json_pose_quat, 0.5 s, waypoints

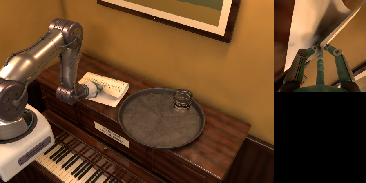R 499 76 1159, 87 15 -47, 46 10 88, 3, tips 0 -6 123, 8 4 123, -8 4 124. Camera -166 -610 1892, 63 46 -63, 59 -81 1
{"arm": {"position": [0.499, 0.076, 1.159], "rotation": [0.335, 0.547, 0.662, 0.387], "gripper": 0.003, "thumb": [0.000, -0.006, 0.123], "index": [0.008, 0.004, 0.123], "middle": [-0.008, 0.004, 0.124]}}

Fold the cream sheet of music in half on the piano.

{"arm": {"position": [0.487, 0.075, 1.159], "rotation": [0.338, 0.542, 0.665, 0.387], "gripper": 0.000, "thumb": [0.000, -0.004, 0.121], "index": [0.007, 0.004, 0.124], "middle": [-0.007, 0.004, 0.123]}}
